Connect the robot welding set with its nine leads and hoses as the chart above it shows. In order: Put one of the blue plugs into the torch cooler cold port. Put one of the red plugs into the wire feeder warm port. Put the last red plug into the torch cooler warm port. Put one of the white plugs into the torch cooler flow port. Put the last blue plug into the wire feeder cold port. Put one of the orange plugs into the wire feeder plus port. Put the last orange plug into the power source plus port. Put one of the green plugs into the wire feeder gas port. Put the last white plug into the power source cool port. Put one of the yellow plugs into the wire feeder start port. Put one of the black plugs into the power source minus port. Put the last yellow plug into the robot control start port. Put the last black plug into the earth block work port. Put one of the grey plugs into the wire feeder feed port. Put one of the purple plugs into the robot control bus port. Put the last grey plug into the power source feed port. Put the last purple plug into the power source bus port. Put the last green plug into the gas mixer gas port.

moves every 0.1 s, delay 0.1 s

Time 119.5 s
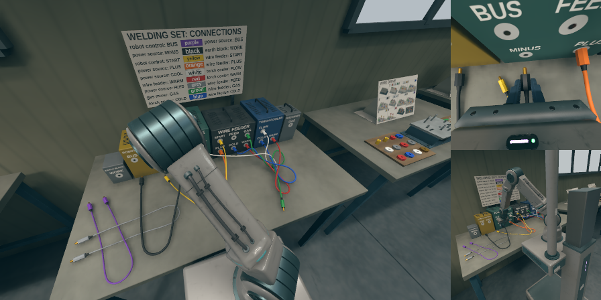C543 R440660386484587547594500533020e474543305

hold
R500500500
hold
R500500501
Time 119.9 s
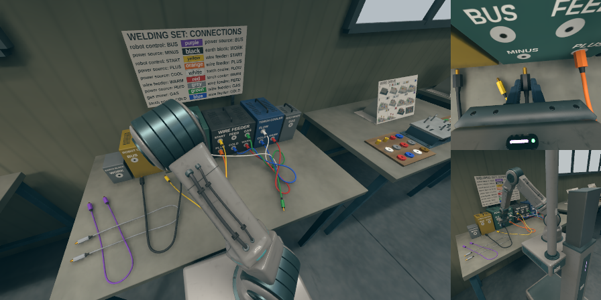C543 R440660387484587547594500534020e474543306

R498499505
R496499511
R495500514
R496500513
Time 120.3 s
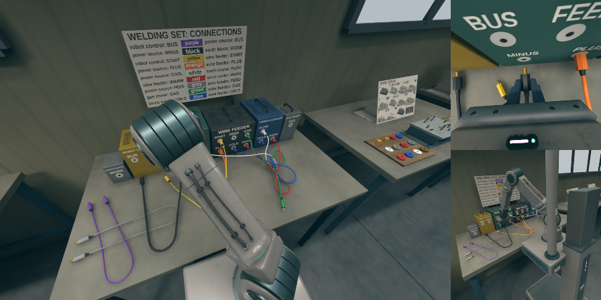C543 R439660389484587547594500533020e474544307

R497500511
R497499511
R496499511
R496499513
